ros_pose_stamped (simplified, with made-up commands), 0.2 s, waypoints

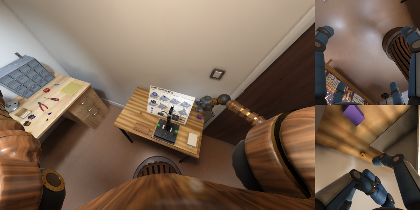R 604 -468 137, 44 25 -86, 43 78 45, 0, tips 0 33 119, 30 0 179, 0 -4 154, -30 0 179. L 0 672 421, 0 -1 -100, 95 -32 1, 195, tips 0 110 179, 110 0 179, 0 -110 179, -110 0 179. Base. Camera 104 -10 988, 54 -7 -84, -13 -99 0
right_pose: {position: {x: 0.6039, y: -0.4676, z: 0.1372}, orientation: {x: 0.271, y: 0.926, z: 0.190, w: 0.179}}
right_gripper: {position: 0.0000}
right_thumb: {thumb_x: 0.0000, thumb_y: 0.0326, thumb_z: 0.1189}
right_index: {index_x: 0.0299, index_y: -0.0002, index_z: 0.1786}
right_middle: {middle_x: 0.0003, middle_y: -0.0038, middle_z: 0.1542}
right_ring: {ring_x: -0.0300, ring_y: -0.0004, ring_z: 0.1790}
left_pose: {position: {x: 0.0002, y: 0.6724, z: 0.4213}, orientation: {x: 0.813, y: 0.582, z: 0.000, w: 0.004}}
left_gripper: {position: 0.1954}
left_thumb: {thumb_x: 0.0000, thumb_y: 0.1098, thumb_z: 0.1788}
left_index: {index_x: 0.1098, index_y: 0.0000, index_z: 0.1788}
left_middle: {middle_x: 0.0000, middle_y: -0.1098, middle_z: 0.1788}
left_ring: {ring_x: -0.1098, ring_y: 0.0000, ring_z: 0.1788}
base: {forward: 0.0000, left: 0.0000, turn_left: 0.000}

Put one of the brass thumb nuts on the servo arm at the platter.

right_pose: {position: {x: 0.6472, y: -0.4574, z: 0.1052}, orientation: {x: 0.381, y: 0.880, z: 0.226, w: 0.169}}
right_thumb: {thumb_x: 0.0000, thumb_y: 0.0346, thumb_z: 0.1212}
right_index: {index_x: 0.0305, index_y: -0.0002, index_z: 0.1791}
right_middle: {middle_x: 0.0003, middle_y: -0.0124, middle_z: 0.1474}
right_ring: {ring_x: -0.0298, ring_y: -0.0004, ring_z: 0.1789}
left_pose: {position: {x: 0.0002, y: 0.6735, z: 0.4207}, orientation: {x: 0.813, y: 0.582, z: 0.000, w: 0.004}}
base: {forward: 0.0000, left: 0.0000, turn_left: -0.001}
